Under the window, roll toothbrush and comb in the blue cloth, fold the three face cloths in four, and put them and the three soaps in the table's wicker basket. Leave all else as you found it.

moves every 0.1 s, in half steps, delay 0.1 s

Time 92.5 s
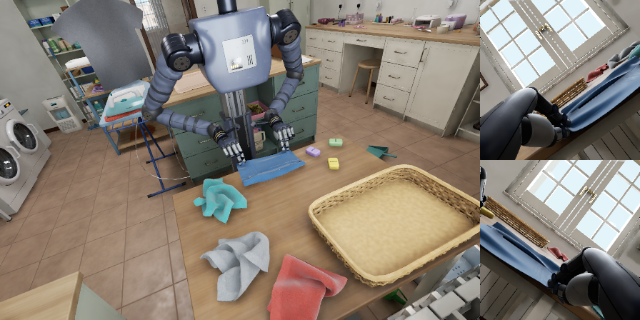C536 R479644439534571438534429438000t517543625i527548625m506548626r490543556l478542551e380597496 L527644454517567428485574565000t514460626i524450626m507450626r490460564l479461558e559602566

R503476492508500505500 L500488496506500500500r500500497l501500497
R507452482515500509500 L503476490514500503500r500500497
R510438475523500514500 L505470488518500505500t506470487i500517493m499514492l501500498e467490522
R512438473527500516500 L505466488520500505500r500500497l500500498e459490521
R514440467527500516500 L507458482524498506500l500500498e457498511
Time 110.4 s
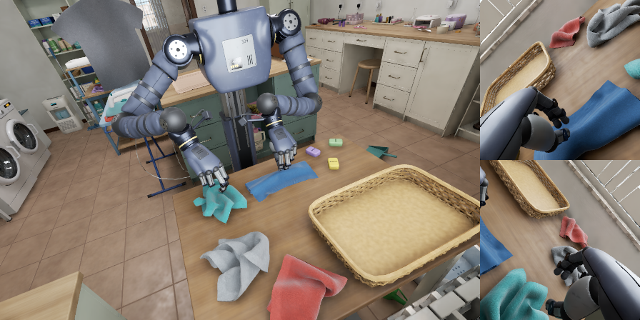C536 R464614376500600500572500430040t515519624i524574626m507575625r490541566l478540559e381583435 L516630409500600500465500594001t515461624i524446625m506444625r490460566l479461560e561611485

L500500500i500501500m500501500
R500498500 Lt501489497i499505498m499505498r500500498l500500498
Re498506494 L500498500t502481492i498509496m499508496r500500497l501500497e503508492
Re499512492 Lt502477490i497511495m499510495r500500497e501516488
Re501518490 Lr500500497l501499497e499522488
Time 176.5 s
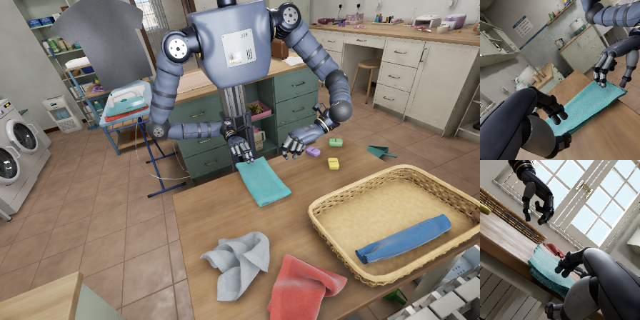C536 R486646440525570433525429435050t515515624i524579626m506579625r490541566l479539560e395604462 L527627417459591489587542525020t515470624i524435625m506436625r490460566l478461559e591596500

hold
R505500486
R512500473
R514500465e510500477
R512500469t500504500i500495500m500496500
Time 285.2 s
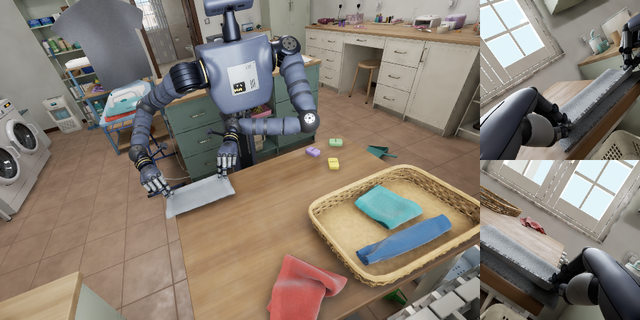C536 R410640398541581458539443428000t516546623i526553626m506546623r490542558l479540554e367597510 L461640417482583447507555583000t514461625i524448626m505447625r490459558l478459554e552617458

R486498507498486502500t499482500i498511499m501516502e492492493 L509498513498518494500t502510499i499489499m502488500l501502505e533508514
R479496511496478504500t499484501i497509498m500511502r500500502l500500502e495498492 L515496519499522492500i499490499e544496509
R477496511496476504500t500494500i498506498m500505501r500500502 L517494521499526492500t500503500i499497500m501498500r500500502l500500502
R475496508496474504500t500500501m499503500r500500502 L519494519499526492500i500501500m500501500l500500501
R475496508496474504500t500503500i499501499r500500502l500500502 L519496519499526492500
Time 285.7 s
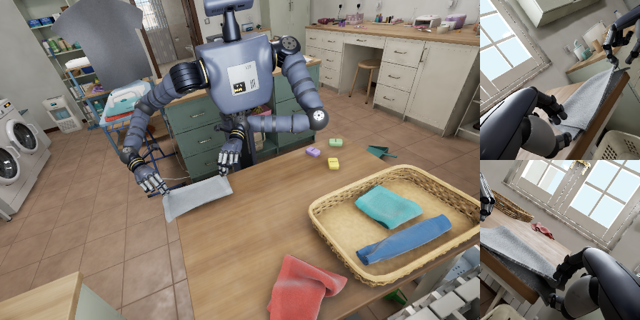C536 R405639401546581464553442438022t515528624i523567624m506563626r490541563l478539557e366596507 L464639421477583450527555579019t515470624i523436625m507437625r490460566l479461559e563615459

R475494508496474504500t500499500i500503500m500505500r500500502 L521494517499526492500t500502500i500498500m500497500
R476492500496472504500i500502500 L536480508503526492500i500497500m500497500e565444486
R475488488494470504500t500494500i500505500m500509500l501500501 L552464497509526493500t500504500i500496500m500496500
R475486480492468503500i500503500m500507500r500499501 L561456490510528493500t500505500i500495500m500496500
R477484480492470503500m500506500 L557456490510528495500
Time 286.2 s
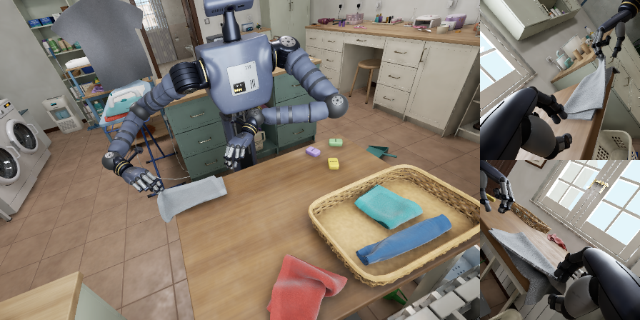C536 R399637400552581472569441458032t515525624i523572624m506571625r490541565l479539559e362597497 L475633423472587459550550571026t515473624i523433625m507433625r490460566l479461560e582599457

R485490489494480504500i501500501 L534470494
Ri501499501m501501500 L512488499502506500500
Ri501498501m501499500 L500500502
Ri500497500m500496500
Ri500497500
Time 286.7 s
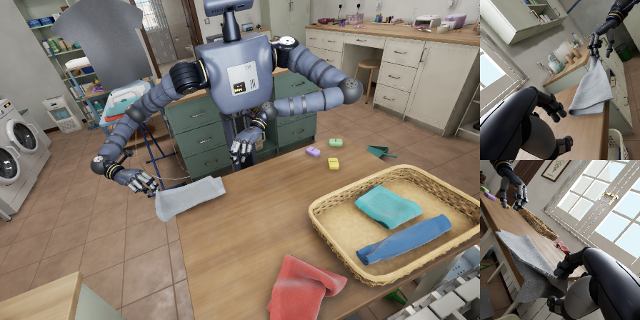C536 R397635399553581474573441466033t515524624i524571625m507572625r490540566l479539560e361596492 L479629423470588464556547568030t515476624i523430625m507431625r490460566l479461560e589592457

hold
hold
Rm500499500
hold
hold
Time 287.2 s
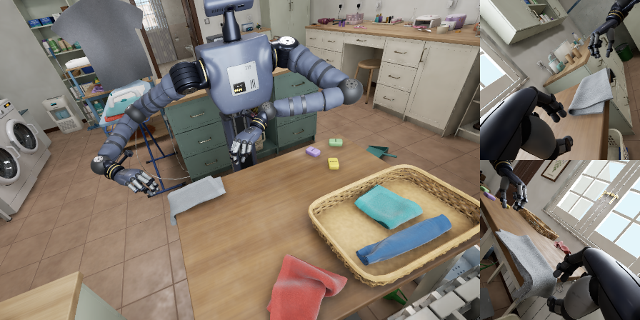C536 R397635399553581474573441466030t515524624i524569625m506569625r490540566l479539560e361596492 L479629422470588464556547568030t515476624i523430625m507431625r490460566l479461560e589592457

hold
hold
hold
hold
hold
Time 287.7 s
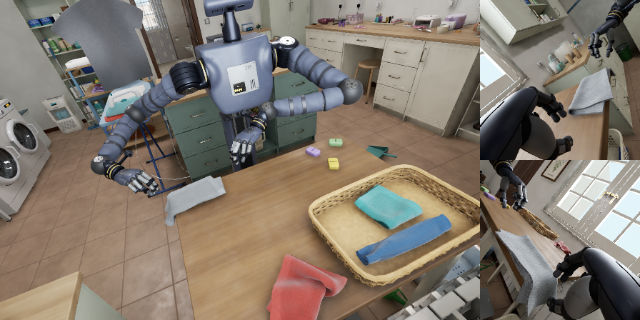C536 R397635399553581474573441466030t515524624i524569625m506569625r490540566l479539560e361596492 L479629422470588464556547568030t515476624i523430625m507431625r490460566l479461560e589592457

hold
hold
hold
hold
hold
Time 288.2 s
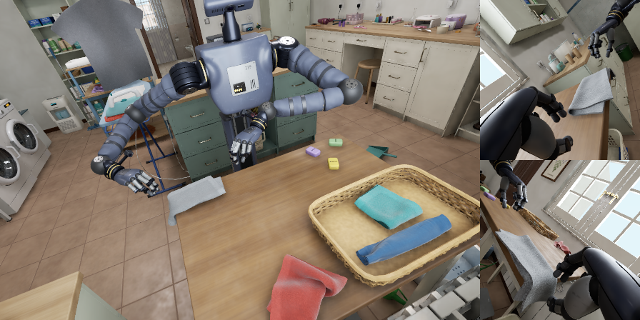C536 R397635399553581474573441466030t515524624i524569625m506569625r490540566l479539560e361596492 L479629422470588464556547568030t515476624i523430625m507431625r490460566l479461560e589592457

hold
hold
hold
hold
hold
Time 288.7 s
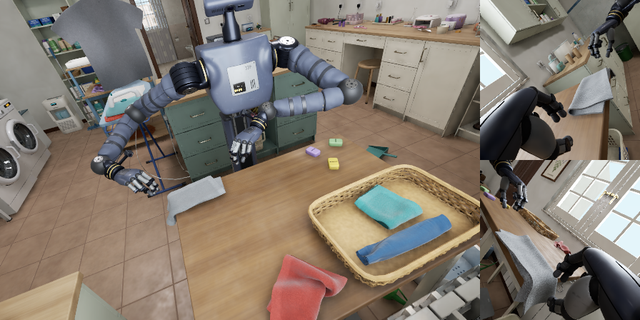C536 R397635399553581474573441466030t515524624i524569625m506569625r490540566l479539560e361596492 L479629422470588464556547568030t515476624i523430625m507431625r490460566l479461560e589592457

L473506514496502504500t500504500i500497500m500496500e476520494
L444514526491504507500i500496500e454546491
L432518532490504507500t500507500i500493500m500493500e444560494
L432520528490504507500t500503500i500497500m500497500e444560500
L429526509491502507500t500505500i500496500m500495500e438554500
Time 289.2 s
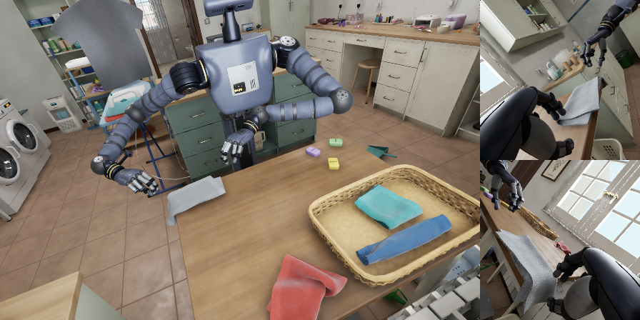C536 R397635399553581474573441466030t515524624i524569625m506569625r490540566l479539560e361596492 L466632428464584459555555563042t515482624i523424625m507425626r490460566l479461560e578603456

L427532489491500507500i500497500e432548498
L423534477491500507500t500504500i500497500m500496500e428542497
L425534477493500508500i500498500e432538500
L451530485
L478524495
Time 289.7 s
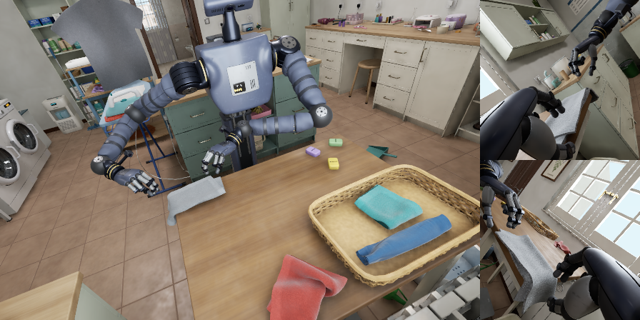C536 R397636399553581474573441466030t515524624i524569625m506569625r490540566l479539560e361596492 L447641424460579454552561560050t515486624i524421625m507420626r490460566l479461560e561613456

L492520497
L494518496
L487512487
L479504479
L478500474e478504499
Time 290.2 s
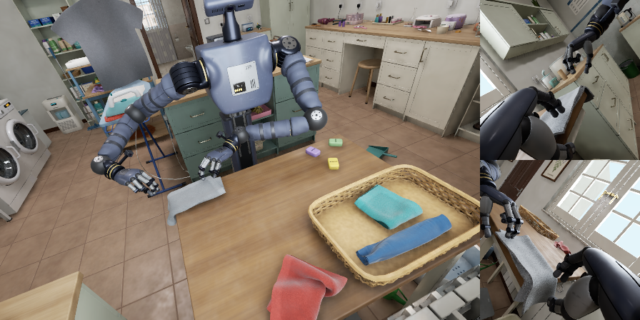C536 R397635399553581474573441466030t515524624i524569625m506569625r490540566l479539560e361596492 L444645421459579454552561560050t515486624i524421625m507420626r490460566l479461560e557615456

L481500477t500495500i500504500m500505500e482512507
L493498490t500494500i500505500e491512509
L502494504t500491500i500508500m500509500
L509494511t500489500i500512500m500512500
L509494511t500498500i500501500m500502499
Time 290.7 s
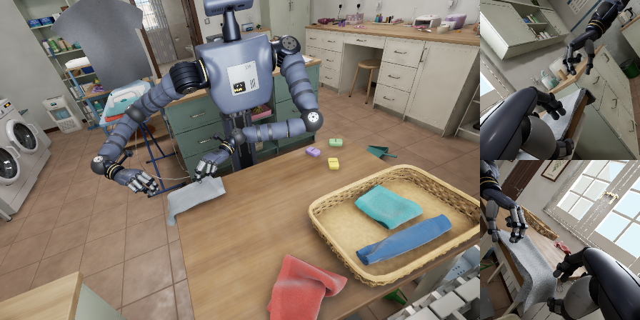C536 R397635399553581474573441466030t515524624i524569625m506569625r490540566l479539560e361596492 L442644419459579454552561560032t515477624i524430625m507430626r490460566l479461560e556617458

L507494509t501489498i500505499m499505498r500500498l500500498
L506494506t500497500i500505500m500505500r499500500l501500500
L506492506i500504500m500504500r500500501
L506492504t499499501i500503501m500503501r500500501l500500501
L504496502t500497500i500505500m500505500
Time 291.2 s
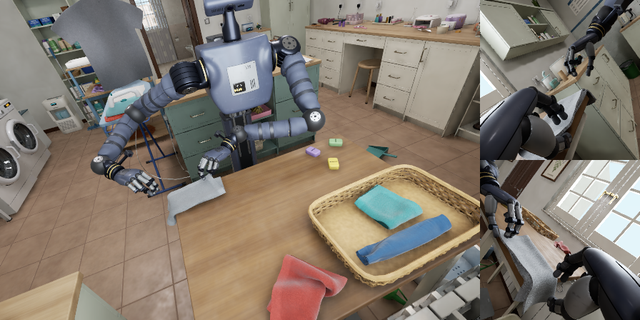C536 R397635399553581474573441466030t515524624i524569625m506569625r490540566l479539560e361596492 L444642421459579454552561560021t515471624i524435625m506436625r490460566l479461559e557617458

Lt500496500m500504500
Lt500495500i500506500m500505500
Li500505500m500505500
Lt500496500i500505500m500505500
Lt500496500i500506500m500505500
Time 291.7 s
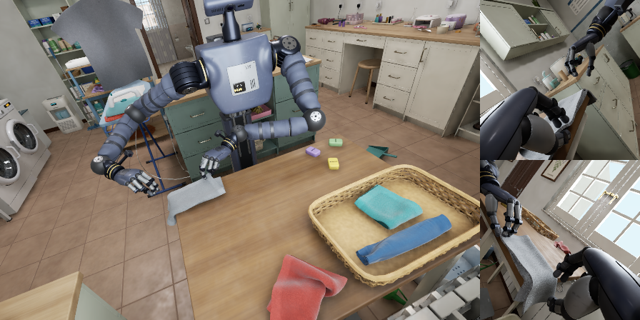C536 R397635399553581474573441466030t515524624i524569625m506569625r490540566l479539560e361596492 L444642421459579454552561560007t515465624i524444626m506444625r490460566l478461560e557617458

Lt500495500i500506500m500505500
Lt500495500i500506499m500505500
Lt500494499i500507498m500506499
Lt500497499m500507499
Lt500489497i498505498m499506497
Lt501479492i496509496m498510494r500500497l501499498
Lt503469487i495513494m498513491
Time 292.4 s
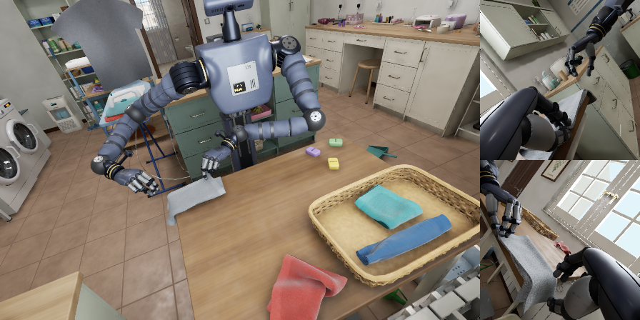C536 R397635399553581474573441466030t515524624i524569625m506569625r490540566l479539560e361596492 L444642421459579454552561560001t515464625i525449626m507447627r490460566l478461559e557617458

L502496500t503470487m499514491r500500497l501499497
L504490500r500500497
L506486500m501514492r500500497l500500498
L506484498m503513493r500500497l500500498
L510488497r500500497l500500498
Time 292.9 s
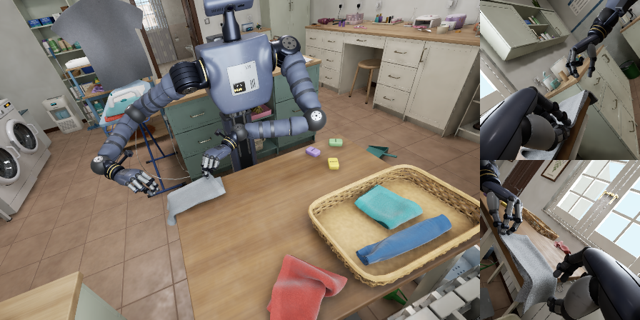C536 R397635399553581474573441466030t515524624i524569625m506569625r490540566l479539560e361596492 L444640421459579454552561560000t515462625i525449626m502448625r490460561l479460556e558616458

L516492495l500499498
L522498493r500499497l500499498
L524500494l500499498e524490498
L522500495l500499498
L522500493r500499499
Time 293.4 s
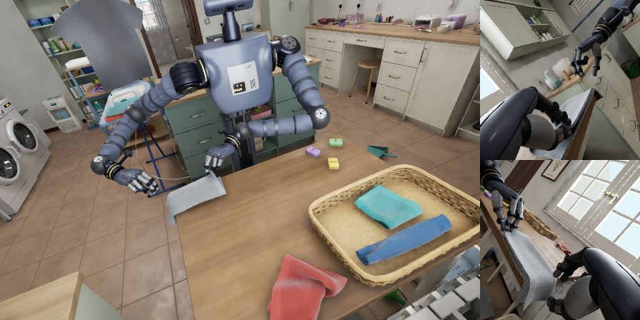C536 R397635399553581474573441466030t515524624i524569625m506569625r490540566l479539560e361596492 L449639419459579454552561560000t518462625i525449626m509448626r490459557l478459552e564614457

L522500493
L522500493r500499499
L518500495r499499499
hold
hold
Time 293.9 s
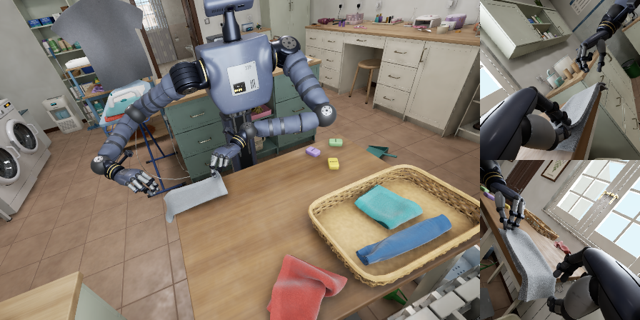C536 R397635399553581474573441466030t515524624i524569625m506569625r490540566l479539560e361596492 L455639418459579454551561560000t518462625i525449626m509448626r490458556l478458551e568613458

L500498500r500499500
hold
Rt500497500i500503500m500503500
R506504494492494497500t500493500i500507500m500507500 L502502500t500477491i496510496m497510494r500500501l501501501
R511510487484486495500t500498500i500503500m500503500 L504502502t498487496i497504498m497505497r500501502l501502503
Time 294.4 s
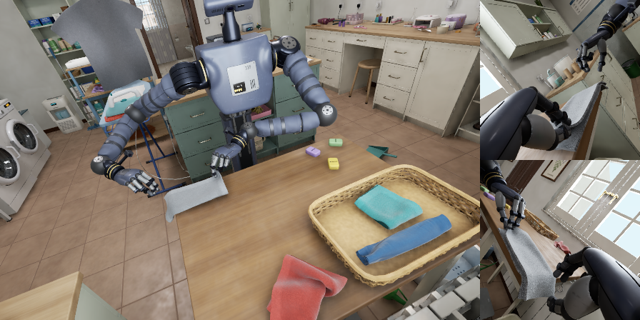C536 R397635399553581474573441467033t515523624i524571625m506571625r490540566l479539560e361597491 L455639418459579454552561560000t518462625i525449626m509448626r490457556l478458551e568613458

R513514483480482495500t500491500i500509500m500509500 Lt497505499i499490500m499492499r500502505l500501505
R515514483478482495500t500498500i500502500m500502500 L504502502t497508499i500489499m499489499r500502508l500501504
R515514485478482493500t500490500i500509500m500509500e522546465 L510500507500502500500t497510499i499488499m499489499
R515514485478482493500t500498500i500501500m500501500e531554462 L517498513500506498500t499507500i500494500m499494500r500501505l500500502
R515514483478482495500t500491500i500509500m500509500e527544458 L521496515502506498500t500502500i500498500m500499500r500500502
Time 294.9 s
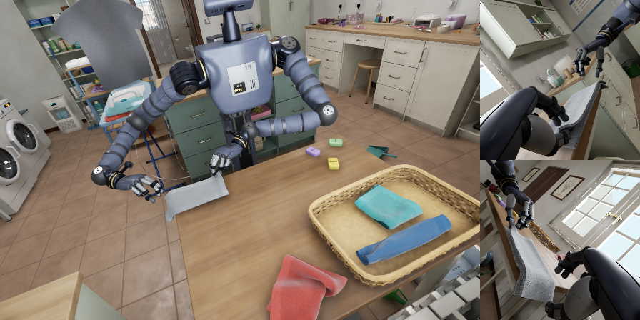C536 R401639394563571469573432491052t515513625i524580625m506580625r490540566l479539560e366607482 L456639419459579454552561559019t515470624i524436625m506436625r490460565l478460556e571612459

R515514481478480495500t500498500i500501500m500502500e525534456 L521496515502506498500i500501500l500500502
R513516483478482495500t500491500i500509500m500509500e535544454 L521498515502506498500i500501500
R513514483478482495500t500485500i500515500m500515500e545552455 L521496515502508498500t500501500i500499500m500499500
R511510489486488497500t500481499i500519499m500519500e534536466 L533488510504510494500
R506504496494494500500 L546474501507516492500t500503500i500497500m500497500l501501501
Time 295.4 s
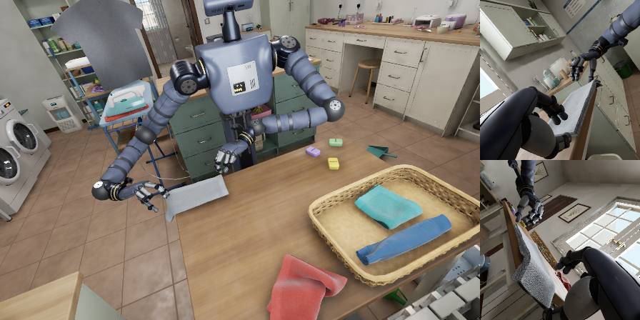C536 R405642389572561467568429517080t515499625i524595626m506594626r490540566l479539560e375618470 L462638423458581459557559557020t515471624i524436625m507436625r490460566l478460559e579606459

L552466495509518491500m500497500
L552466495509518491500t500503500i500497500m500497500e551396481
R498498500i500501500 L550466495509520491500t500503500i500497500m500497500
L551468493509520491500
L534478496507512492500
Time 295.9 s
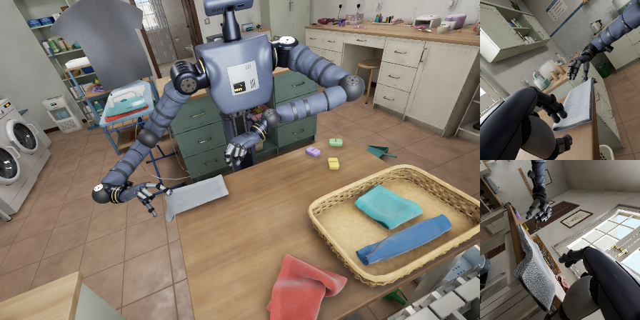C536 R405642389572561467568429519096t515490624i524604625m506604625r490540566l479539560e375618470 L476630423459587472571550550029t515475624i524431625m507431625r490460566l479461559e593580456

L514490499
hold
R500500500
hold
hold
R520512507 L524490502500502500500
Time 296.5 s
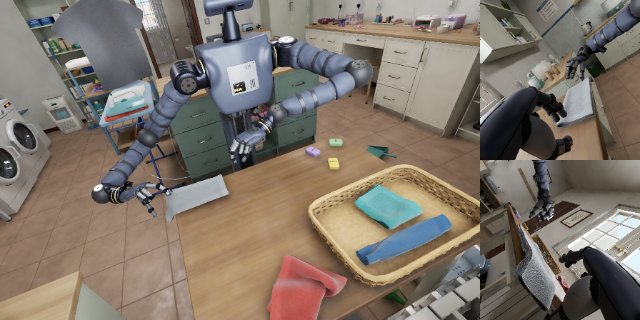C536 R405642389572561467568429519096t515490624i524604625m506604625r490540566l479539560e375618470 L479628422461588475574547548030t515475624i524431625m507431625r490460566l479461559e594576456

R537526514e523526520 L546482503500502498500
R545532519e531534522 L558478506
R543528517e531532520 L558478506502502498500
R537518514e525522518 L556478506
R529508510 L556478504502502498500
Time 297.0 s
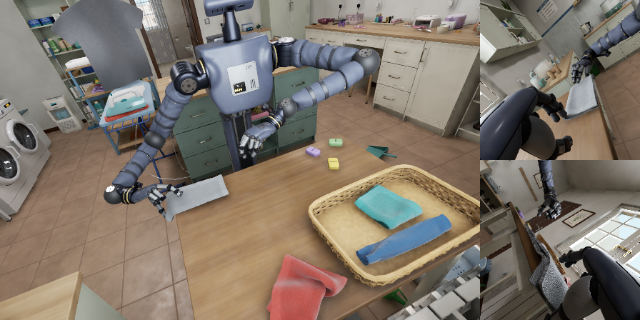C536 R415649393572561467568429519096t515490624i524604625m506604625r490540566l479539560e382625475 L492623423461589476575546548030t515475624i524431625m507431625r490460566l479461559e604565465

R525502510 L556480506502502498500
R523500512t500506501i500494501m500496500 L556478506502502498500
R512496507i500493501m500495500 L556478506502502496500
R498490500t500509500i500491500m500492500 L556478504
R490488497t500504500i500496500m500495500 L554480503500502498500
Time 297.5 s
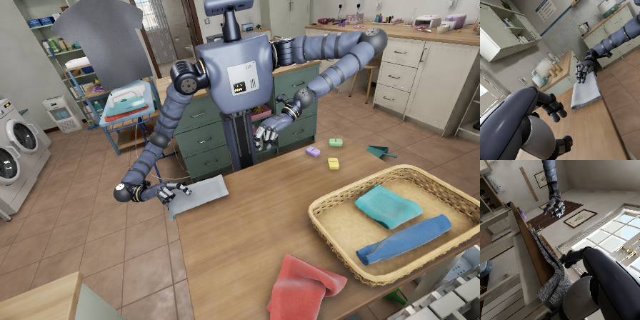C536 R420649395572561467568430519089t515495625i524598626m506600625r490540566l479539560e383626478 L507617425463590478577543547030t515475624i524431625m507431625r490460566l479461559e611552477

R490488497t500507500i500493500m500492500e488490499 L550480503502502498500
R490488497t500511500i500490500m500488500e484488499 L532488504
R490488497t500505500i500498500m500498500e484488499 L512496501
R488488497i500499500m500498500e484486499
R486484495t500506500i500493500m500492500e484484497
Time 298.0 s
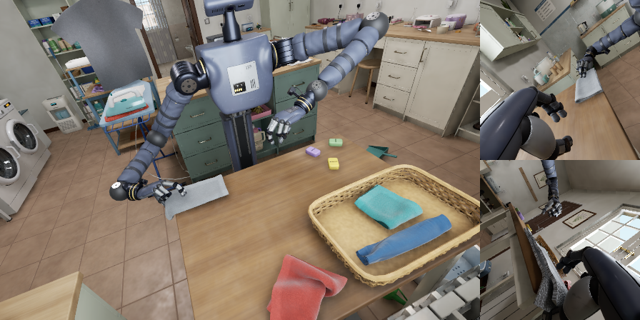C536 R417646394572561467568430519068t515506624i524589626m506590625r490540566l479539560e380623477 L516614426463590479577543547030t515475624i524431625m507431625r490460566l479461559e613545483

R484484495t500511500i500489500m500488500e484484497
R484484495t500511500i500489500m500488500e484484497
R486488497t500510500i500488500m500488500e488488497
R486492497t500503500i500495500m500495500
R486494495t500502500i500494500m500495500
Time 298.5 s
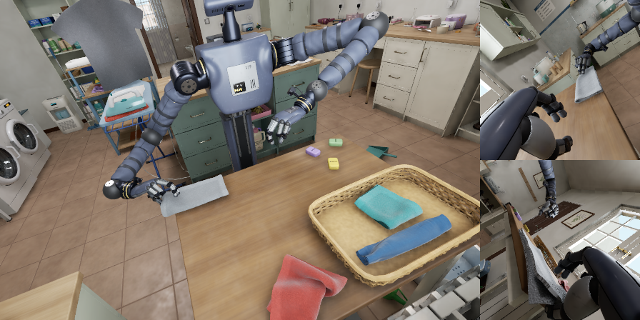C536 R413642393572561467568430519041t515518625i524574626m506574626r490540566l479539560e376620476 L515614425463591479578542547030t515475624i524431625m507431625r490460566l479461559e613545482

R488494495t500503500i500494500m500495500
R492496497t500504500
Rt500505500i500494500m500494500
Rt500505500i500494500m500494500
Rt500505500i500494500m500495500
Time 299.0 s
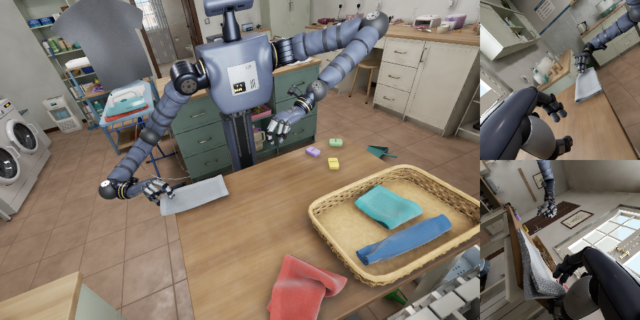C536 R411641392572561467568429519029t515522625i524566626m506566626r490540566l479539560e376619475 L515614425463591479578542547030t515475624i524431625m507431625r490460566l479461559e613545482

Rt500506500i500493500m500494500
Rt500506500i500493500m500494500
Rt500506500i500493500m500494500
Rt500506500i500493500m500494500
Rt500506499i500493499m500494499
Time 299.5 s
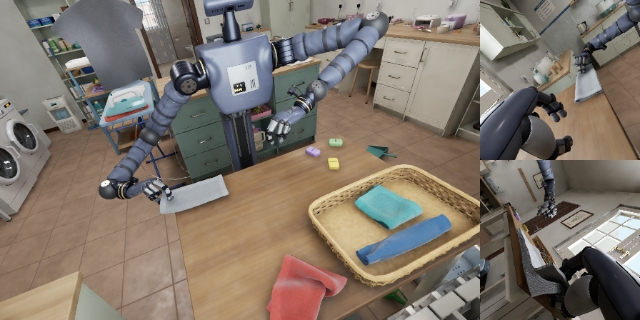C536 R411641392572561467568429519012t515530625i524556626m506558626r490540566l479539560e376619475 L515614425463591479578542547030t515475624i524431625m507431625r490460566l479461559e613545482

Rt500507499i499492498m500494499
Rt500503499i499492498m500493499
Rm500493499
Ri499498499m500492499
Rt501513497i498495498m499495497
